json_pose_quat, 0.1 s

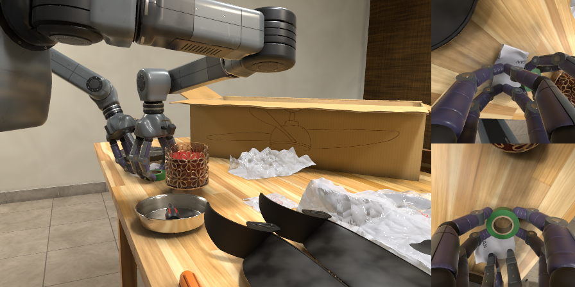R 494 -103 18, 0 0 -100, -93 37 0, 35, tips 23 -27 175, 22 27 175, -22 31 175, -22 -32 175. L 533 -19 22, -4 -51 -86, -17 -84 51, 0, tips 22 7 177, 22 -6 177, -22 -7 177, -22 6 177. Camera -379 -660 296, 91 38 -18, 39 -92 0
{"right": {"position": [0.494, -0.103, 0.018], "rotation": [0.001, 0.561, -0.828, 0.002], "gripper": 0.035, "thumb": [0.023, -0.027, 0.175], "index": [0.022, 0.027, 0.175], "middle": [-0.022, 0.031, 0.175], "ring": [-0.022, -0.032, 0.175]}, "left": {"position": [0.533, -0.019, 0.022], "rotation": [0.266, 0.960, -0.091, 0.002], "gripper": 0.000, "thumb": [0.022, 0.007, 0.177], "index": [0.022, -0.006, 0.177], "middle": [-0.022, -0.007, 0.177], "ring": [-0.022, 0.006, 0.177]}}

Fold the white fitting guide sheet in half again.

{"right": {"position": [0.494, -0.103, 0.016], "rotation": [0.001, 0.561, -0.828, 0.003], "gripper": 0.019, "thumb": [0.022, -0.014, 0.171], "index": [0.022, 0.007, 0.169], "middle": [-0.022, 0.009, 0.169], "ring": [-0.022, -0.010, 0.169]}, "left": {"position": [0.533, -0.019, 0.021], "rotation": [0.266, 0.959, -0.093, 0.012], "thumb": [0.022, -0.010, 0.168], "index": [0.022, 0.018, 0.164], "middle": [-0.022, 0.018, 0.164], "ring": [-0.022, -0.019, 0.164]}}
